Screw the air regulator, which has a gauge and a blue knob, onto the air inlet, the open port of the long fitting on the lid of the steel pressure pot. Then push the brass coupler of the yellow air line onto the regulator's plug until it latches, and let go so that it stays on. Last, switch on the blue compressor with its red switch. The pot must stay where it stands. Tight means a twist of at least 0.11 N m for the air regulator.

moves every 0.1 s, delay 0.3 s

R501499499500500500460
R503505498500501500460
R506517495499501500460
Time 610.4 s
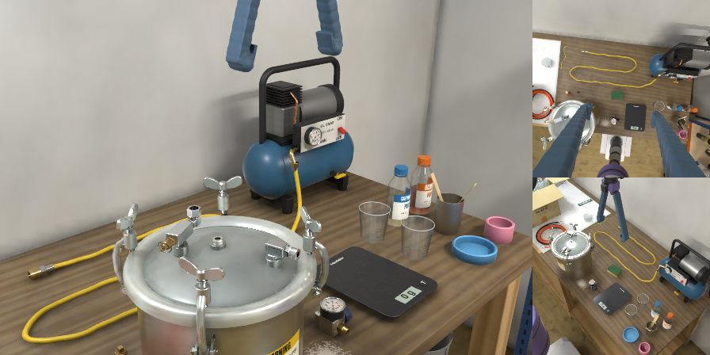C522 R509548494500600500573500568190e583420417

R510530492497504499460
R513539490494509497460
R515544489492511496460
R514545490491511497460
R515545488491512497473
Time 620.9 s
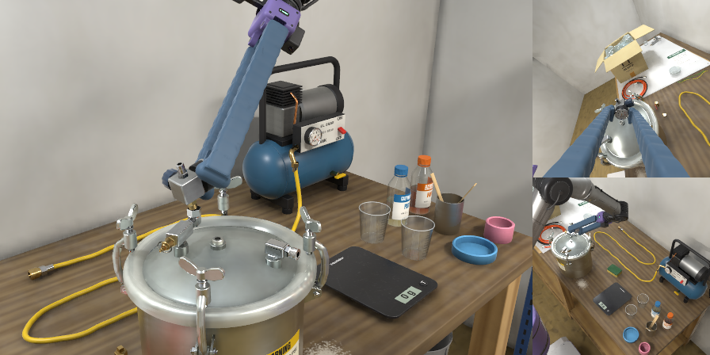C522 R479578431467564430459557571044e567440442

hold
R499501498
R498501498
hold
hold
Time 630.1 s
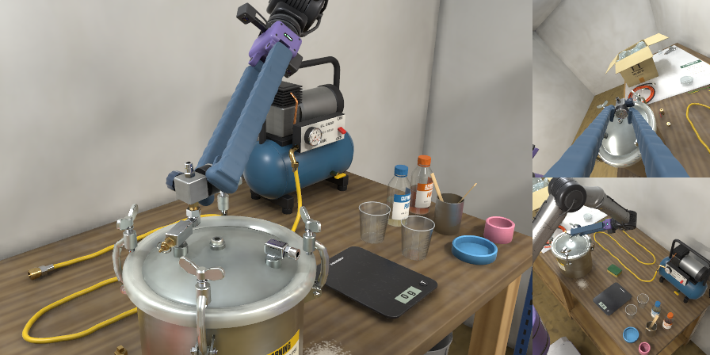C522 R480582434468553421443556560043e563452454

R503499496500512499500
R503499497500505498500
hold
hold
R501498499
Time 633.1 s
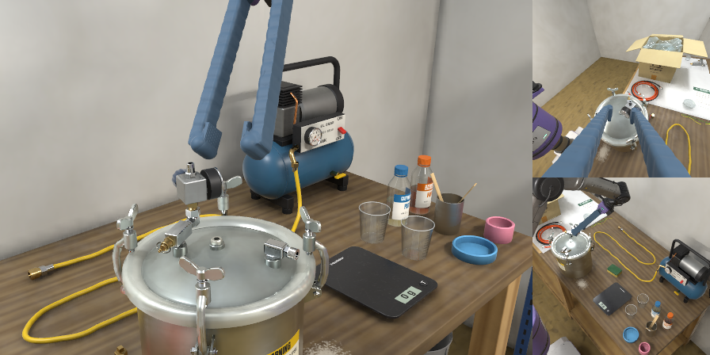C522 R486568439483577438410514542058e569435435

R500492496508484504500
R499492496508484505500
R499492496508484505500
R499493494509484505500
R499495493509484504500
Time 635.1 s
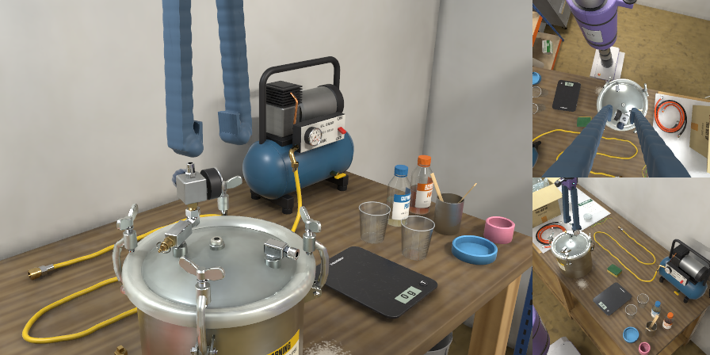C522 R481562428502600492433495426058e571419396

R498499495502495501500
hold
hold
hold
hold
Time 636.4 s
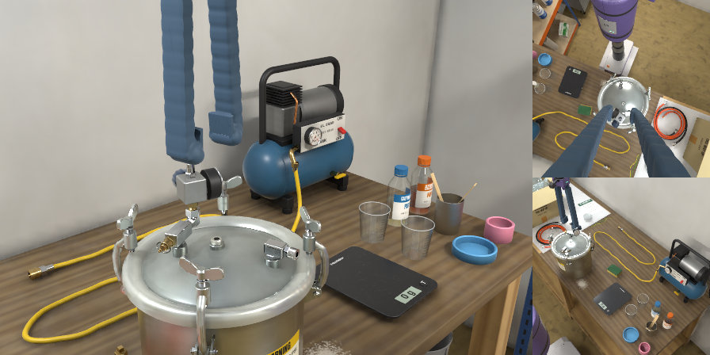C522 R480562426500600500447500415058e575417390

R487508508
R485515510
R488517508500499500500
R494515504
R498511501
R500505500
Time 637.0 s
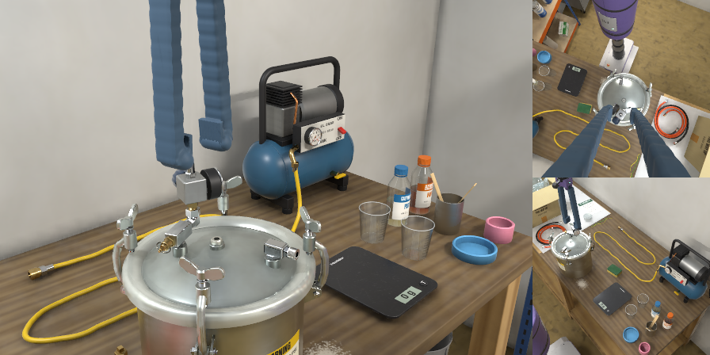C522 R476566429501600500447500415057e569419393

hold
hold
R500500500
R500498499
hold
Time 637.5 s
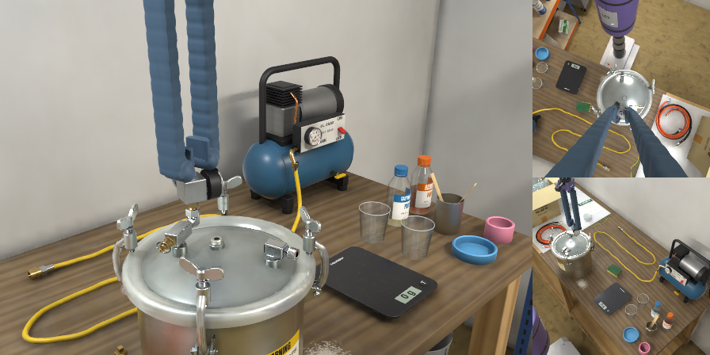C522 R474571430501600500448500415026e565421394

hold
hold
R501499500500500501474
hold
hold
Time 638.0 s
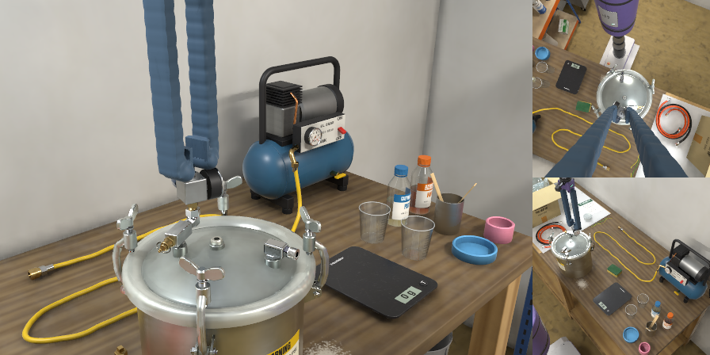C522 R473571430500600500448500415026e566421394

R501499499
hold
hold
hold
hold
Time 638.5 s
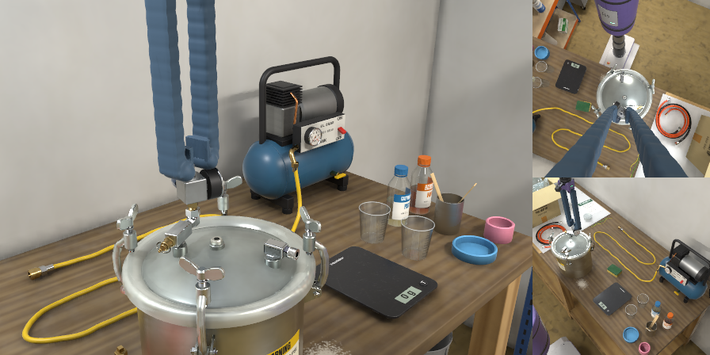C522 R474571430500600500448500415019e566421394

R501499500500509500500
R501499500500525500500
R501499500500536500500
R501499500500539500500
R501499500500540500500
R501499500500539500500
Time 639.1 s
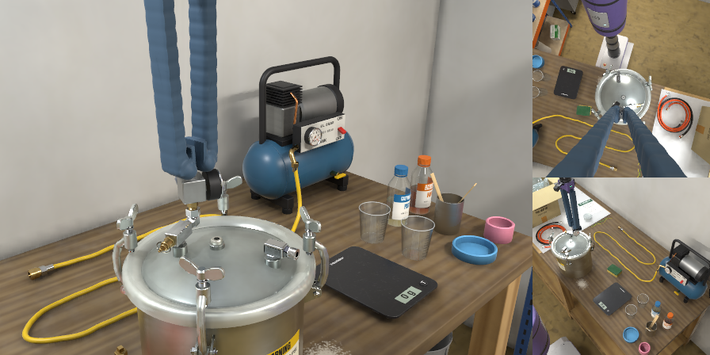C522 R474571430500600500439500421010e566421394

R501498500500539500500
R501498500500540500500
R501498500500540500500
R501498500500540500500
R501498500500539500500
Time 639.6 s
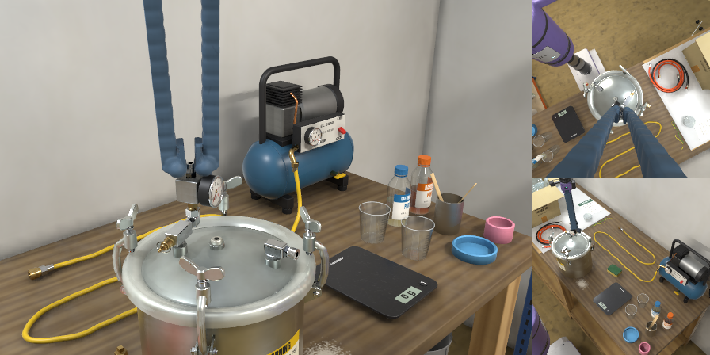C522 R474571430500600500401500484010e566421394

R501498500499539500500
R501498500499539500500
R501498500500539499500
R501498500500539499500
R501498500500539500500
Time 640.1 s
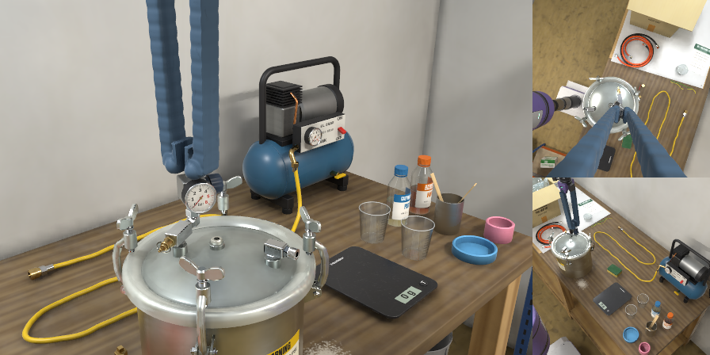C522 R474571430499600500422500563010e566421394

R501498500500539500500
R500498499500539500500
R500498500500539499500
R501498500500539500500
R500498500500539500500
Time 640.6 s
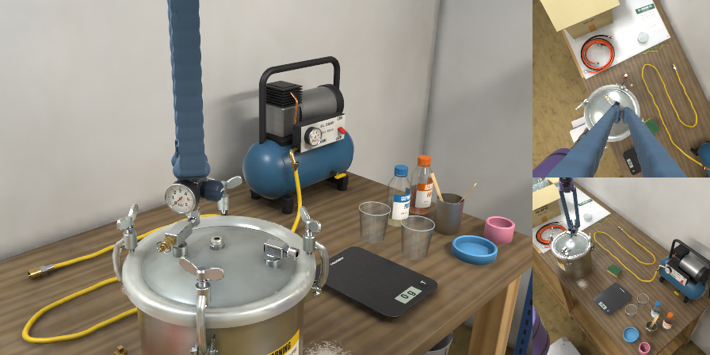C522 R474571430499600500486500599010e566421394

R501498499500540500500
R500498500500540500500
R501498500500539500500
R501498500500539500500
R500498500500540500500
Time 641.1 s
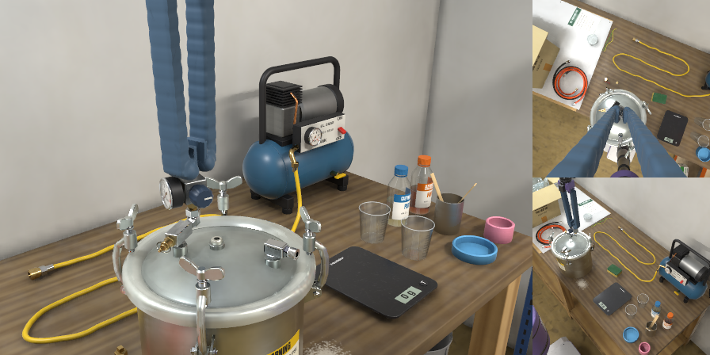C522 R474571430500600500552500586010e566421394

R501498500500539500500
R501498500500539500500
R501498500500539500500
R501498500500539500500
R501498500500539500500
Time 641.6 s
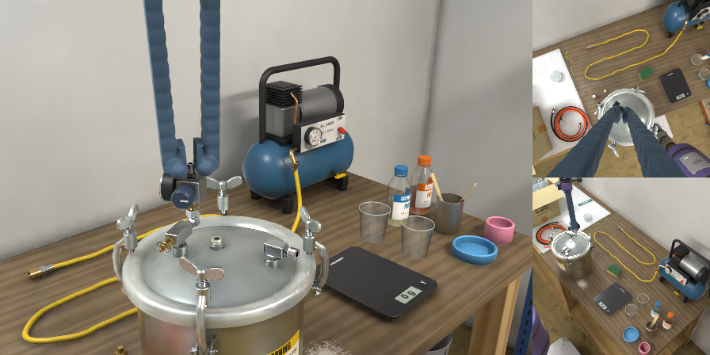C522 R474571430500600500598500519010e566421394

R501498500500539500500
R501498500500540500500
R501498500500540500500
R501498499500539500500
R501497499500539500500
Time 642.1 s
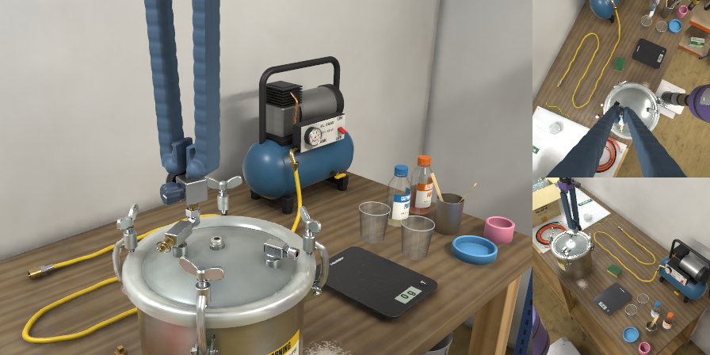C522 R474571430499600500585500447010e566421394

R501497500500539500500
R501497500500539500500
R501497499500540500500
R501497499500530500500
R501497500499514500500
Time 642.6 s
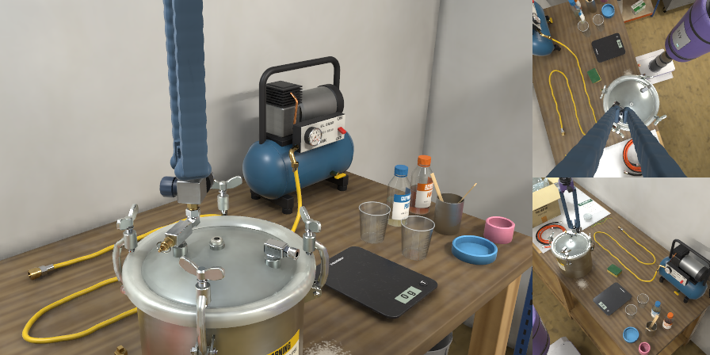C522 R474571430499600500525500403010e566421394

hold
hold
R501497499501500500515
R501497499501500500514
hold
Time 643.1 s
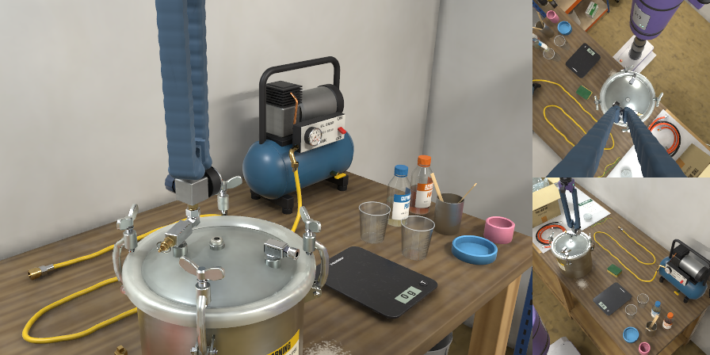C522 R474571430500600499482499402010e566421394

R500498500
hold
R501496499
R501493499500497500500
R501494499500483500500
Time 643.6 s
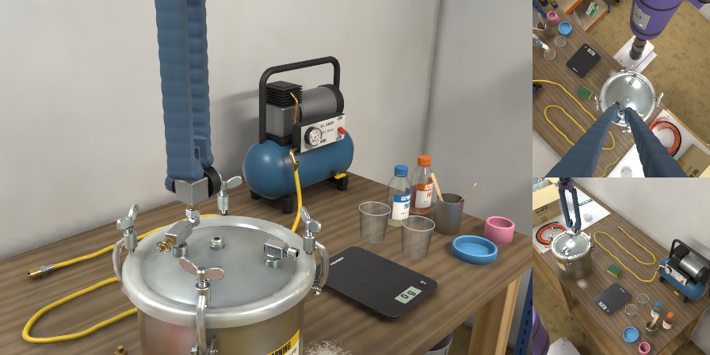C522 R474571430500600500482500402024e566421394

R500497499500468500500
R500498500500462500500
R501498500500461500500
R501498499500461500500
R501498499500460500500
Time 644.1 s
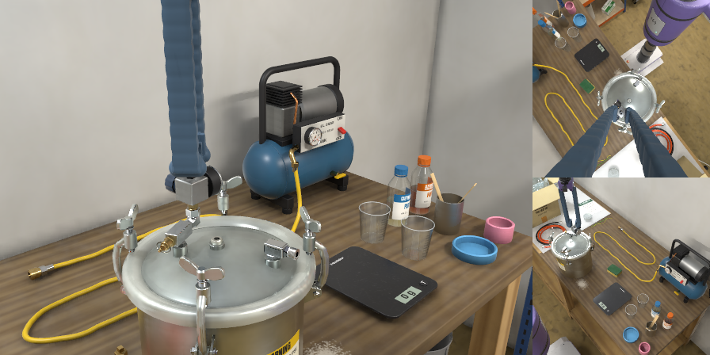C522 R474570430500600500507500400024e567421394

R501498499500460500500
R501498500500461500500
R500498500500461500500
R500498499500461500500
R501498499500461500500
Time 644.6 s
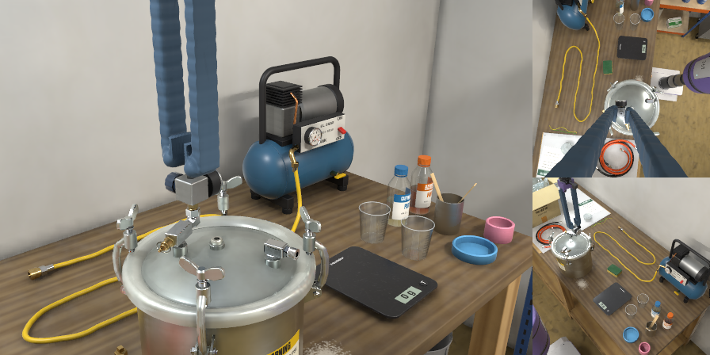C522 R474570430500600500574500433024e567421394

R501498499500461500500
R501498500500461500500
R500498500500460500500
R500498499500461500500
R501498499500461500500
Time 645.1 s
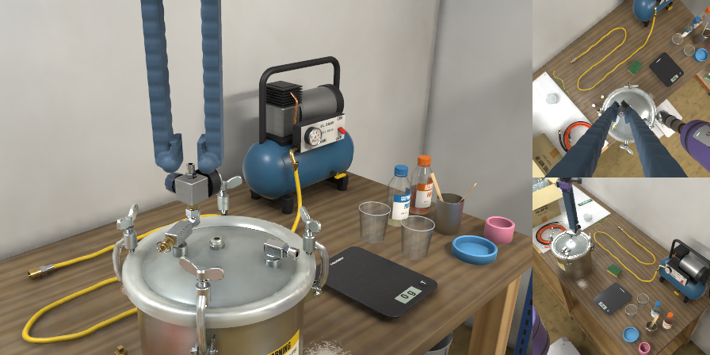C522 R474569430500600500600500501024e567421394

R501498499500461500500
R501498500500460500500
R501498500500460500500
R501499499500461500500
R501498499500461500500
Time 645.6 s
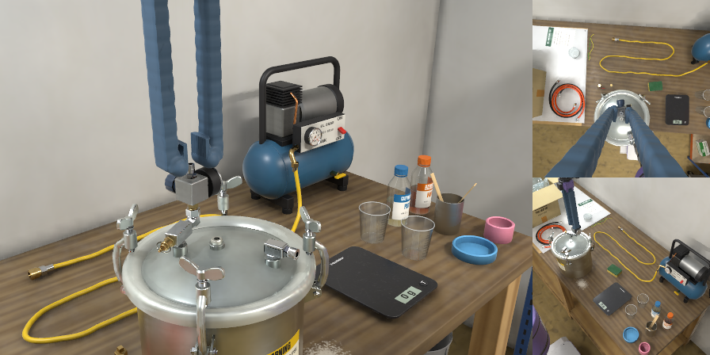C522 R474569430500600500572500570024e567421394

R500498499500461500500
R500498500500461500500
R501498500500460500500
R501498499500461501500
R501498499500461501500
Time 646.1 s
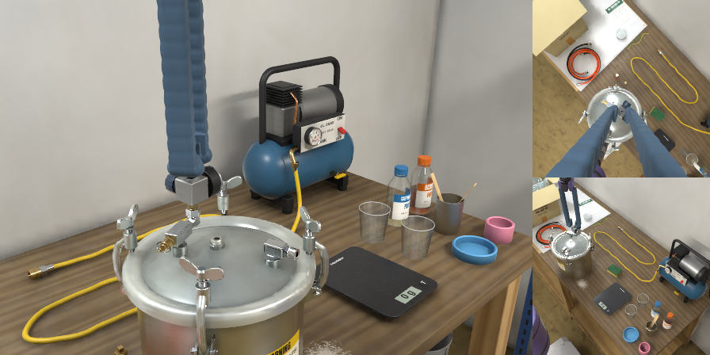C522 R474569430500600500504500600024e566421394

R501498500501461500500
R500498500501460500500
R500498499500460500500
R501498499500461500500
R501498499500461500500
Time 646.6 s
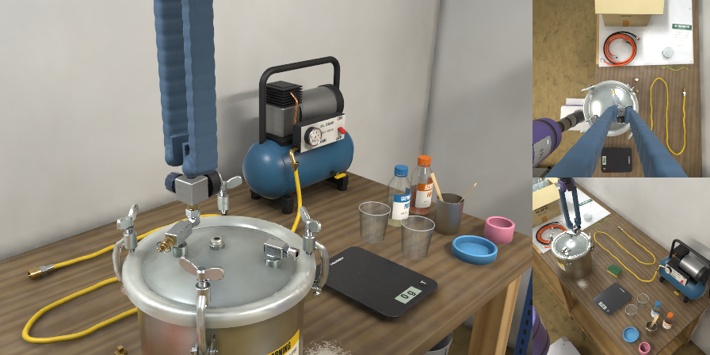C522 R474569430500600500440500580024e567421394

R501498499500461501500
R501498500500461501500
R501498500500461500500
R500498499500460500500
R500499499500460500500
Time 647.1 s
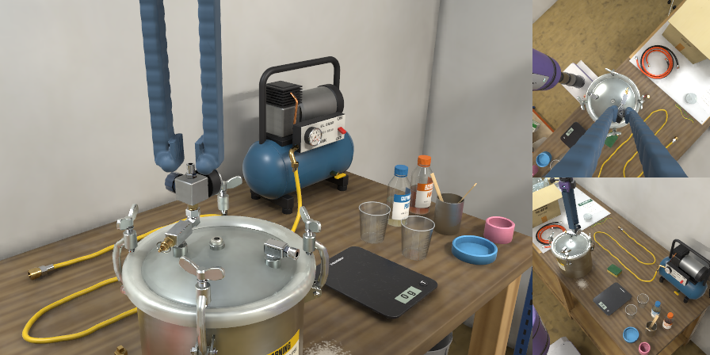C522 R474570430500600500400500509024e567421394

R501498500500461500500
R501498499500461500500
R500499499500464500500
R501501500500478501500
R501504500
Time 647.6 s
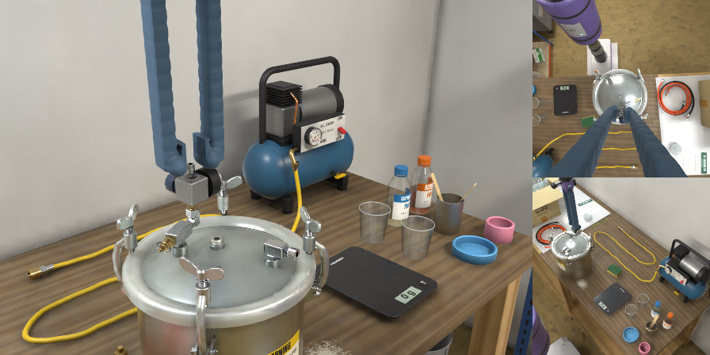C522 R474570430500600500422500438024e566421394

R501502499500499500500
hold
R500499499
hold
R501499500500500500476
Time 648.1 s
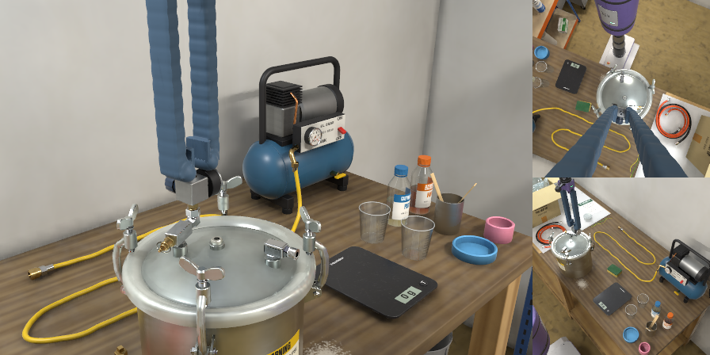C522 R474571430500600500448500415024e566421394

hold
hold
hold
R501498499500503500500
R500498499500517500500
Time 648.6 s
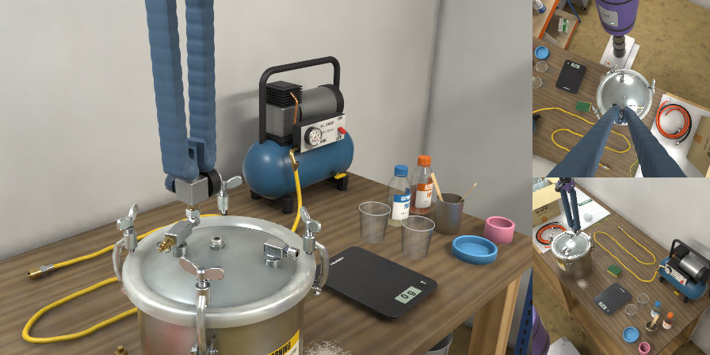C522 R474571430500600500448500415010e566421394

R500498499500532500500
R501498499500538500500
R501498499500539500500
R500498499500539500500
R500498499500539500500
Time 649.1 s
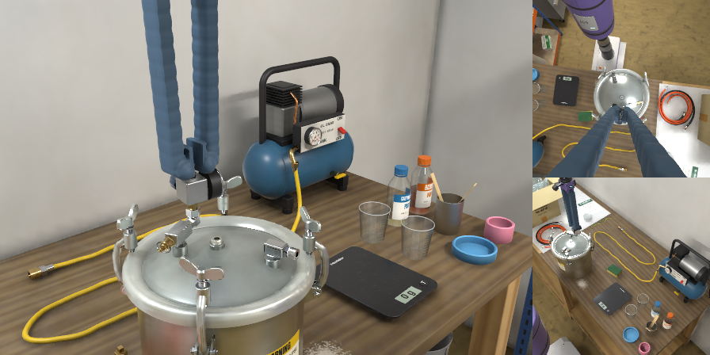C522 R474571430500600500423500436010e566421394

R500498499500539500500
R500498499500539500500
R501498499500539500500
R500498499500539500500
R500498499500539500500
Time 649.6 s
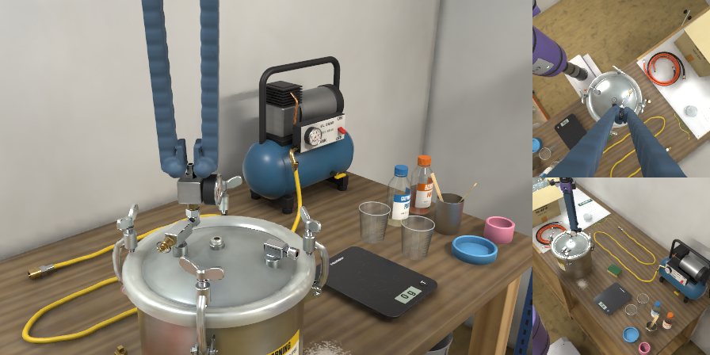C522 R474571430500600500400500506010e566421394

R500498499500539500500
R500498499500539500500
R500498499500539500500
R500498499500539500500
R500498499500539500500
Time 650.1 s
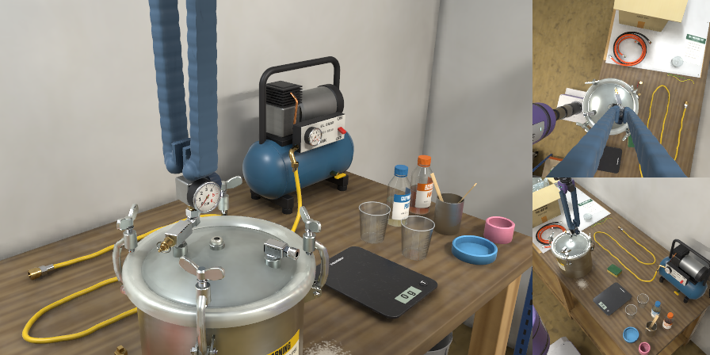C522 R474571430500600500426500567010e566421394

R500498499500539500500
R500498499500539500500
R500498499500539500500
R500498499499539500500
R500498499499540500500
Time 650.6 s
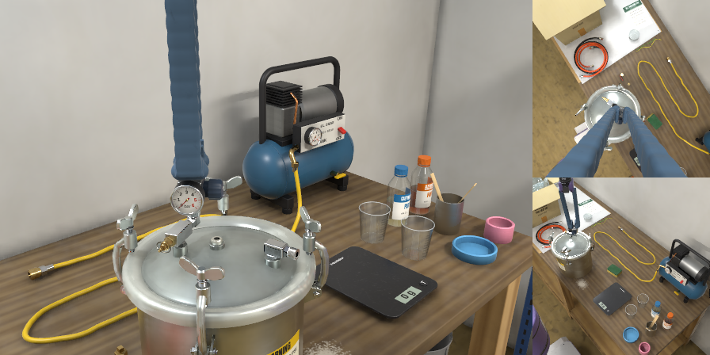C522 R474571430499600500500500600010e566421394

R500498499500539500500
R500498499500539500500
R500498499500539500500
R500498499500539500500
R501498499500539500500
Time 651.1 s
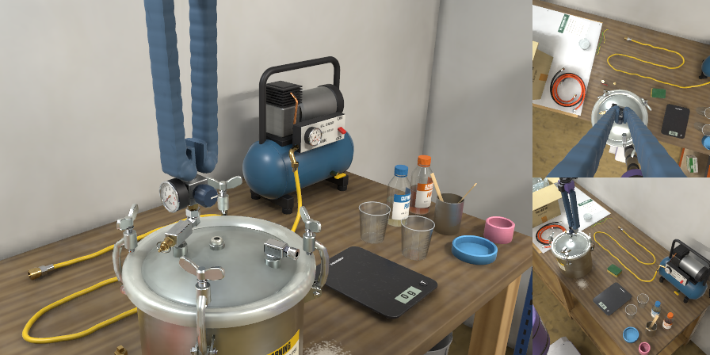C522 R474571430500600500568500573010e566421394

R501498499500539500500
R500498499500539500500
R500497499500539500500
R501497499500539500500
R501497499499539500500
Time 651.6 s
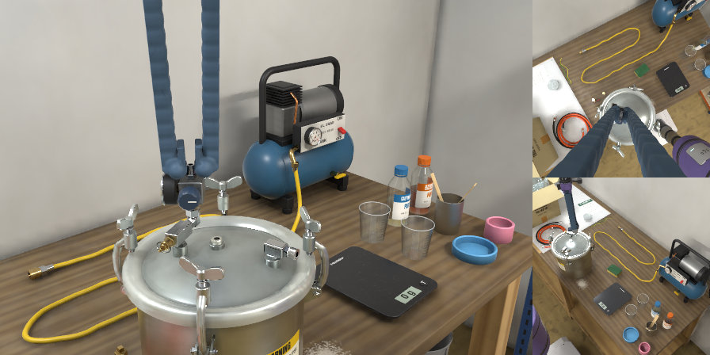C522 R474571430500600500600500507010e566421394

R500497499499539500500
R500497499500539500500
R501497499501539500500
R501497499500539500500
R501497499500539500500
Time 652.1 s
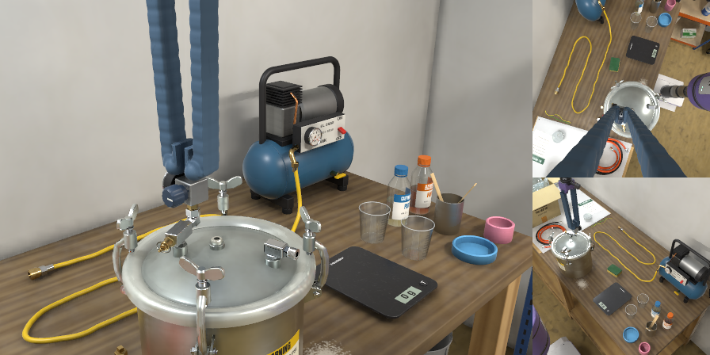C522 R474572430500600499577500436010e566421394

R500497499500539500500
R501497499500539500500
R501497499500537500500
R501497499500523500500
hold
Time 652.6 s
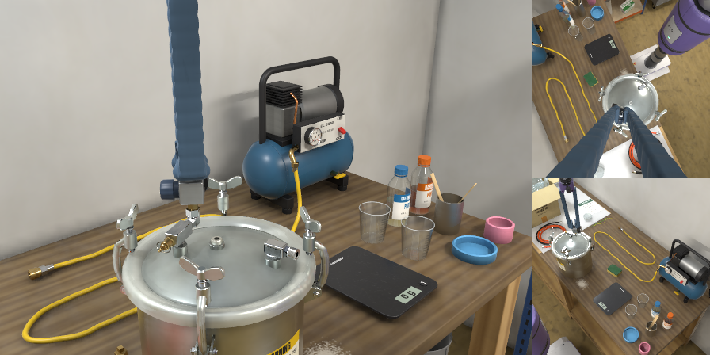C522 R474572430500600500513500401010e566421394

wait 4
R501496499
hold
hold
R501496499500500500540
R501496499500500500540
R501496499500500500540
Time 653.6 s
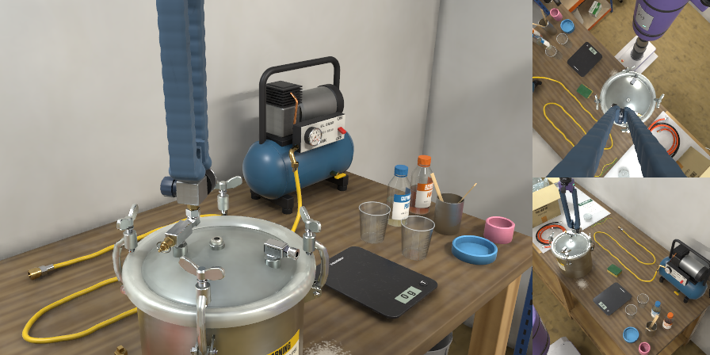C522 R474572430500600500485500401010e566421394

R501498499500500500540
R500499500500500500528
hold
hold
R501498499
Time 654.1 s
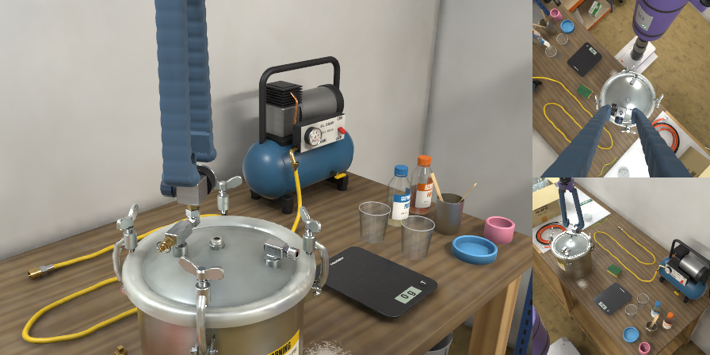C522 R474571430500600500485500401077e566421394

R501496499
R501493499
R501493500500491500500
R501496500500475500500
R500498499500464500500
R500498499500460500500
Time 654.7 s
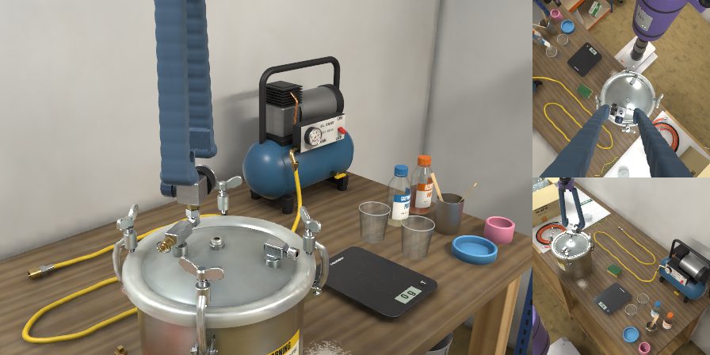C522 R474570430500600500487500401079e567421394

R501498499500460500500
R501498499500461500500
R501498500500461500500
R501498500500460500500
R501498499500460501500
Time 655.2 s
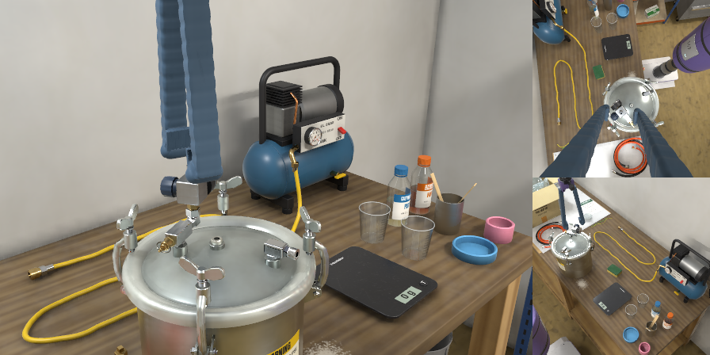C522 R474569430500600500554500416079e567421394

R500498499500461501500
R501498499500461500500
R501498500500461500500
R500499500500460500500
R501498499500460500500
